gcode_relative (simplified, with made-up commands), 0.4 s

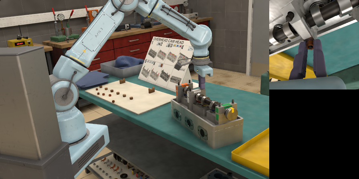R 416 -432 165, 0 0 -100, 88 48 0, 12. Base. Camera -688 -627 535, 87 39 -32, 38 -92 -9

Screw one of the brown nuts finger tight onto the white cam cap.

G91 G1 X0.4 Y-2.5 Z-0.1 A0.0 B0.0 C-16.9 S0.3
